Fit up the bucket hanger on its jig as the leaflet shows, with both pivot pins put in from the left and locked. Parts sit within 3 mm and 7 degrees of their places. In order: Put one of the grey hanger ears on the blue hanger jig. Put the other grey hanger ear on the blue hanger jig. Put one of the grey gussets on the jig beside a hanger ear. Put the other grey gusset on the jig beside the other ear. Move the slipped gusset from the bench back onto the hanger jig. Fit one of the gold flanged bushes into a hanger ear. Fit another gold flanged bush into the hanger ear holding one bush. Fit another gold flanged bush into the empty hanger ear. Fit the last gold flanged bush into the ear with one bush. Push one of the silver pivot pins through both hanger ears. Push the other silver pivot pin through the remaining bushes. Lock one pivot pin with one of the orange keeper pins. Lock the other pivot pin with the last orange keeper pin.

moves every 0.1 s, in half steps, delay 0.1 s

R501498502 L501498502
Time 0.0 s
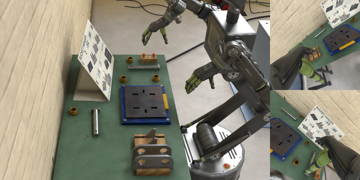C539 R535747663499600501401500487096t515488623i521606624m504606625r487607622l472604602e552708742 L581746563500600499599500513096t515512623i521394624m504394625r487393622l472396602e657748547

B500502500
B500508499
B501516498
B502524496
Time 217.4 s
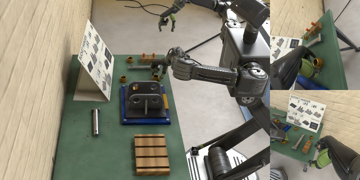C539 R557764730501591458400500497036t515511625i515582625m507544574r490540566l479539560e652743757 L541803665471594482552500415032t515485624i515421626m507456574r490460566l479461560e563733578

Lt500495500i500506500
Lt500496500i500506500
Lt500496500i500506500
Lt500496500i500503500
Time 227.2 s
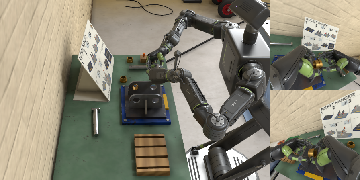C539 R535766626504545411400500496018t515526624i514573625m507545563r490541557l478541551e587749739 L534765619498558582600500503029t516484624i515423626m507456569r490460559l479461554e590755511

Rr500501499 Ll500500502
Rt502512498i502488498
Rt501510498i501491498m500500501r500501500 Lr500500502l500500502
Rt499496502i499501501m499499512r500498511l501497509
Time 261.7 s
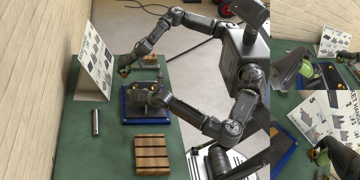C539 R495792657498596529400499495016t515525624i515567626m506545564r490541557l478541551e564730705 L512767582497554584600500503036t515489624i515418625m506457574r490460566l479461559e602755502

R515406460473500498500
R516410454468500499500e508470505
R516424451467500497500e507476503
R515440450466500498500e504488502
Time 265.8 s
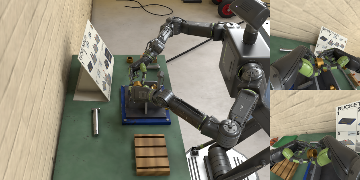C539 R511765596504558419400500495016t515525624i516567626m506545563r490543556l478542551e564745706 L512766589496546589600500505025t515481624i515425625m506457574r490460566l479461559e601756503

Lt500496500i500499500
Lt500501500i500502500
Lt501492499i502513498m500500499r500500499l500500499
Lt501482496i502522495m500500497r500500497l500500497
Lt502475493i503526492l501500497
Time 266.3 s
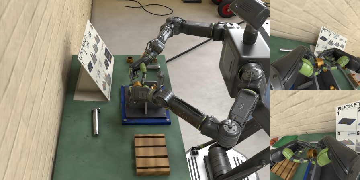C539 R511765596504558419400500495016t515525624i516567626m506545563r490543556l478542551e564745706 L512766589496546589600500505021t515479624i515427626m506457573r490460565l478461559e601756503

Rt504520494i502480493 Lt502475493m500500497r500500497
Lt503474492i504526492m500500497r500500497l501499498
Lt502474493m500500497l501499498
Lm500500497r500500497l500500498
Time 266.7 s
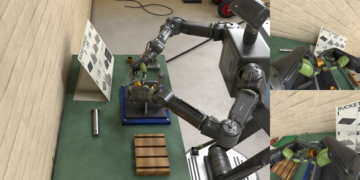C539 R511765596504558419400499495017t515524624i515566625m506545563r490543556l478542551e564745706 L512766589496546589600500505020t515477624i516428625m506457569r490460561l479460555e601756503

Lm500500497r500500497l500500498
Rt503516496i502486496
Rt501505499i501495499 Lm500500497r500499498l500499498
Rt500499500i500501500
Rt500497500i500503500
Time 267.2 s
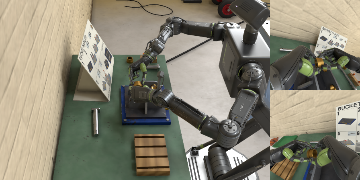C539 R511765596504558419400499495018t515523624i515567625m506545563r490543556l478542551e564745706 L512766589496546589600500505020t515478624i516428625m506457565r490460558l479460553e601756503

Rt501495500i500505500 Lm500499498r499499499l500499499
Rt501492500i500510500m500499505r500498503l500499501
Rt500495500m500498507r501497504l501498505
Rt500498500i500505500m500498507r500500505l500499504 Lt504474493m500499500r500499499
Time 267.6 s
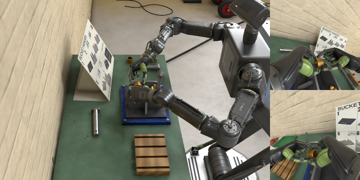C539 R511765596503558419400499495026t515518624i515573626m506545564r490542557l478541551e564745706 L512766589496546589600500505020t514478624i516428625m506456563r490459557l478458551e601756503

Rm500500506r500500503l500499503
Rt500501500m500500504r500500502l500500502
Rr500500502
Rm500500501r500500502l501500502
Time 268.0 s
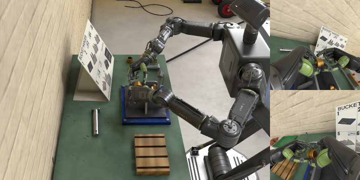C539 R511765596503558419400500495030t515516624i515578626m506543573r490541562l478540556e564745706 L512766589496546589600500505021t514478624i516428625m506455563r490458556l478458551e601756503

Rm500500501r500500502 Lt505474492r500499499
Rr500500502l500500502
Rr500500502l500500502
R502498503 L503498501
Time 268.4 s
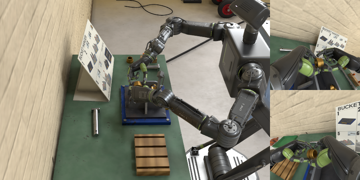C539 R511765596503558419400500495029t515516624i515578626m506543574r490541564l478539558e564745706 L512766589496546589600500505021t515477624i516428625m506455563r490457556l478458551e601756503

R503496515r500499501 L502506484497500499500
R504494528503502501500r500499501 L503516467493500500500
R515500531513502501500 L502522466483502499500
R528510522524500501500 L500526474474502500500
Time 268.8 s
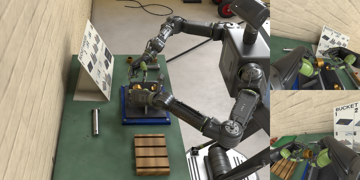C539 R512764599503560420400499496029t515516624i515578626m506543574r490540566l478539560e565745709 L512769584496550587600500504021t516477624i516428625m506455563r490457556l478458551e603756502

R535516513529498500500 L498532482469502501500
R535520506529498500500 L498538489471502500500
R534524502532500501500 L499546498474502500500
R532528501532500501500 L502548506478500500500
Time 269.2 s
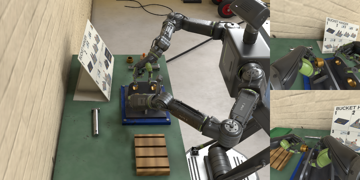C539 R519769602503575434400500496029t515516624i515578626m506543574r490540566l478539560e565740709 L512778580498567574600500503021t516477624i516428625m506455563r490457556l478458551e602755502

R523536499524500501500 L502542511483500499500
R514542496517500501500 L502530511488500500500
R508536495513500501500 L502514506
R505526497507500500500e496498486 L502502503
